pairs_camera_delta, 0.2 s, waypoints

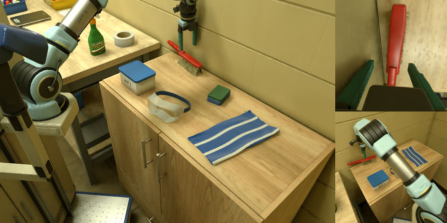R 96 -316 1284, 5 68 73, -85 42 -33, 65. Camera 688, -1 -76 -65

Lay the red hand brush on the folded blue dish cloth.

position x=+0 y=+2 z=+1 rotation rx=-0.3 ry=+0.2 rz=-0.2
